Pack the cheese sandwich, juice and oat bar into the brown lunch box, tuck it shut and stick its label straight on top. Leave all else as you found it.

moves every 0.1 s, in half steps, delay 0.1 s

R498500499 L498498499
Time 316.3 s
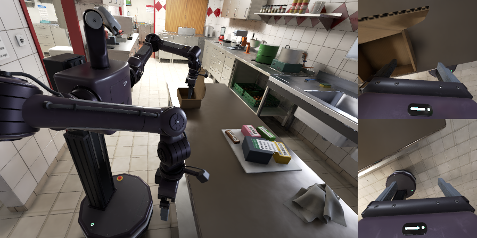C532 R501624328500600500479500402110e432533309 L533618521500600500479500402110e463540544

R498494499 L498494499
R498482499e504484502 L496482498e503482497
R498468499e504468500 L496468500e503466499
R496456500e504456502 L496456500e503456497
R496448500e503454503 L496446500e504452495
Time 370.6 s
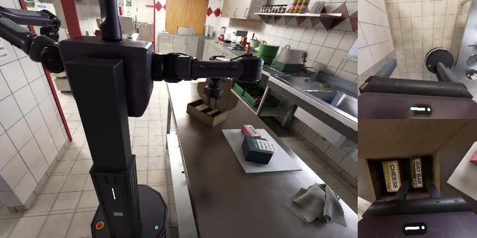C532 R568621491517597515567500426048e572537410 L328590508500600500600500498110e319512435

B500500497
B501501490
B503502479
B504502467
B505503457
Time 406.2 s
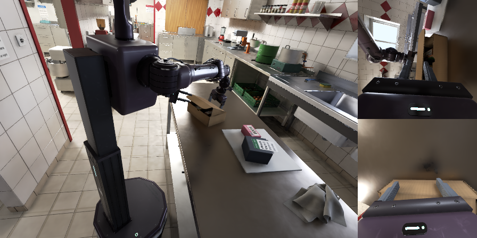C532 R578638516490598517553520417100e545549443 L530609490598520499480597487026e412573544

hold
hold
hold
L506502502
L515506506501500498500
L513510505504500495500
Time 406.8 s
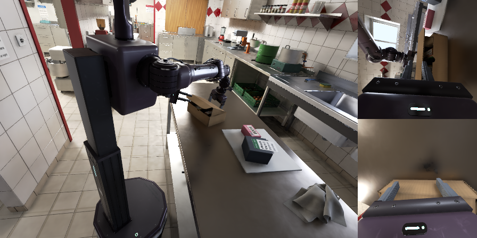C532 R578638516490598517553520417100e545549443 L531610491598520499480597488024e413573544

L507516503506500492500
L509522504507500490500
L513520505507500490500
L517516507506500492500e522510494
L518516508
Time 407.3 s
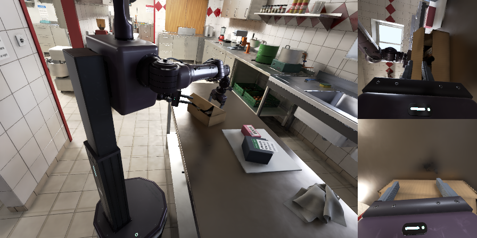C532 R578638516490598517553520417100e545549443 L534615493599512499488599493024e415577542

L520514509502500496500
L521512511501500498500
L523510512498498504500
L525506513497498507500
L523504512493500510500
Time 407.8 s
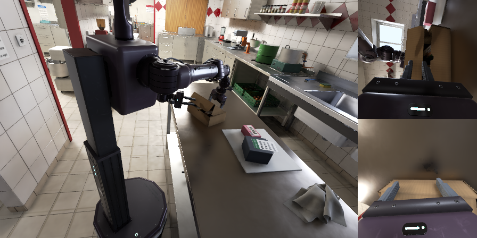C532 R578638516490598517553520417100e545549443 L539618496599512500488599492024e419578541

L521502511493500512500
L512500507
hold
hold
L505500504494500508500
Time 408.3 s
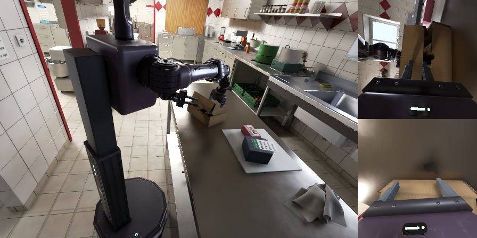C532 R578638516490598517553520417100e545549443 L543619498598519499481598489024e420576542

L508500506490500518500
L508500506490500519500
L507502505487500521500e509472510
L504502502487498521500
L500502500489498521500
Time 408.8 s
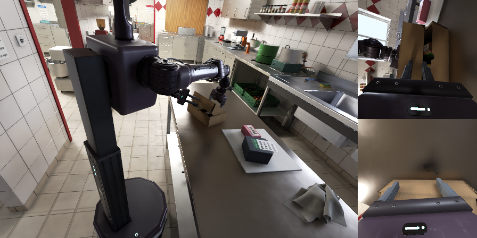C532 R578638516490598517553520417100e545549443 L544619499594533496467592479024e420571545

L498506499488500523500
L496508498488500523500
L494514498488500523500
L494518498489498521500
L493522497490498519500
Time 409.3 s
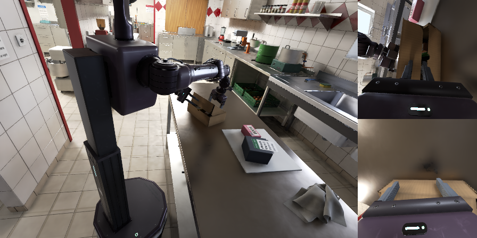C532 R578638516490598517553520417100e545550443 L543621498586550491450581469024e421566546

L493524497491500516500
L493526497
L494524498
L496516500
hold
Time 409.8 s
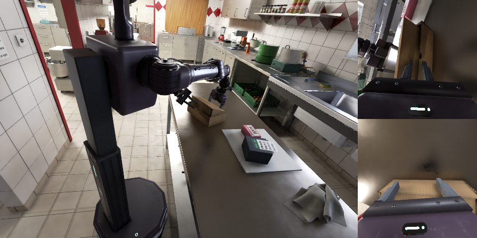C532 R578638516490598517553520417100e545550443 L541627497582556488444575465024e422566546

hold
L484504491e500496500
L472500484
L481474490
L498444499
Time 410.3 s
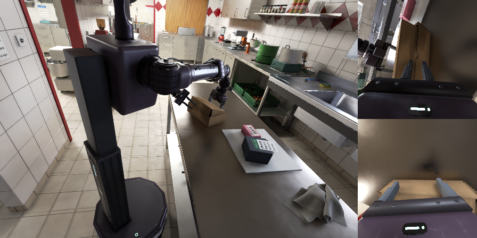C532 R578638516490598517553520417100e545549443 L538627495582557489443575465024e421566546

L509426504
L517428507
L532450518
L546476526e536482498
L546502526
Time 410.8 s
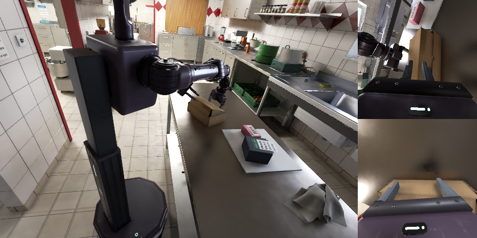C532 R578638516490598517553520417100e545549443 L543611499582556489444575465024e422559548

L537518520
L518530510
L504538502
L494542498
L494542498
